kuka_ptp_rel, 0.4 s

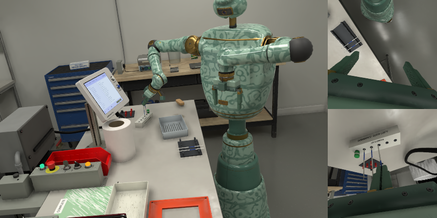R joints 25 91 -64 135 64 -108 168, 255 -502 143, 15 -62 -77, 96 27 -3, 2. L joints 106 40 -102 130 -113 97 -121, 321 134 273, 0 0 -100, 0 100 0, 110. Torso joints 487. Base. Camera 1387 789 769, -66 -66 -37, -67 73 -11

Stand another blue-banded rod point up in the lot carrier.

R: PTP_REL {A1 -1.89, A2 -2.76, A3 -1.61, A4 -5.09, A5 -6.22, A6 -0.56, A7 2.55}
R: GRIP(0.0)
L: PTP_REL {A1 0.02, A2 0.11, A3 0.01, A4 0.17, A5 -0.03, A6 -0.01, A7 0.07}
